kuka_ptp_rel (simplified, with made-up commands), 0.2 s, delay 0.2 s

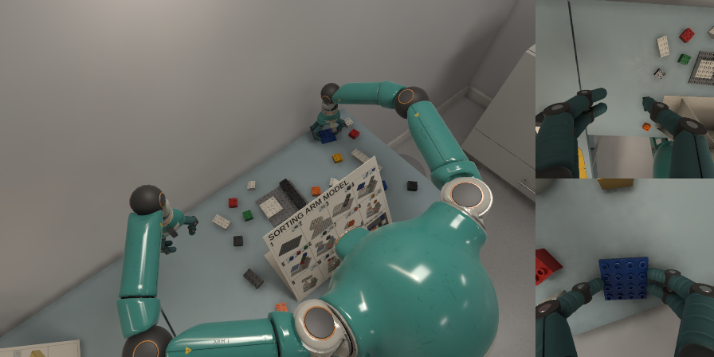R joints 99 52 -109 56 -64 63 131, 609 -323 813, 0 0 -100, 40 92 0, 57, tips 0 -37 139, 12 37 140, -12 37 140. L joints 102 89 -71 99 -74 97 -56, 464 365 1064, 0 0 -100, -1 -100 0, 49, tips 0 34 145, 12 -32 146, -12 -32 146. Torso joints 454. Base. Camera 4 304 1932, 46 -24 -86, -59 -80 -9

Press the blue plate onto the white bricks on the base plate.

R: PTP_REL {A1 0.27, A2 0.16, A3 0.04, A4 0.12, A5 0.01, A6 0.27, A7 0.02}
R: GRIP(52.4)
R: SET_thumb({thumb_x 0.0, thumb_y -1.1, thumb_z -0.9})
R: SET_index({index_x 0.0, index_y -0.5, index_z -2.3})
R: SET_middle({middle_x 0.0, middle_y -0.5, middle_z -2.3})
L: GRIP(49.6)
